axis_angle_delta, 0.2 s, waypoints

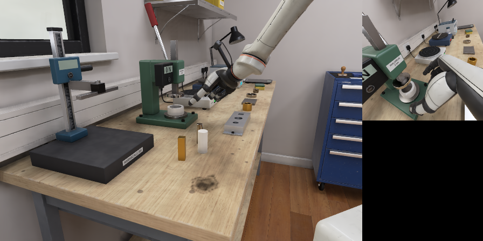R 100 -747 1014, 61 -42 -67, -57 -83 0, 72, tips 22 3 177, 21 130 178, 9 62 106, -14 57 94, -30 55 85. Camera 512 115 1224, -36 -88 -31, -93 38 -2

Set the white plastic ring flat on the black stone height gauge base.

position: 2.7 -2.7 -2.1; rotation: -0.76 0.61 0.21 0.2; gripper: 7.2; thumb: 0.0 -0.1 0.0; index: -0.1 0.0 0.0; middle: 0.0 0.0 0.0; ring: -0.1 0.0 0.0; little: 0.1 0.0 -0.1
